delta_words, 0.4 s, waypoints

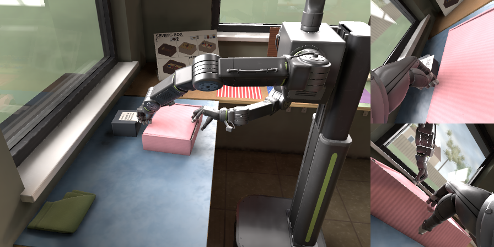R 37 673 1110, -73 67 16, -65 -75 14, 45, tips 8 -10 103, 18 47 107, 3 49 106, -10 45 102, -23 41 92. L -166 663 1093, -5 100 7, 48 9 -87, 0, tips 11 -56 95, 17 -34 102, 3 -39 102, -10 -42 102, -23 -44 91. Base. Camera 753, -1 52 85, 100 1 0

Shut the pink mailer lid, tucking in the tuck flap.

R right 9 down 2 near 2 tipaway 0 close 3t500500500i500497499m500498499r500500500l500500500 L right 11 down 4 near 5 tipaway 0t506486490i498512493m501503498r500500500l500500500 B500500500
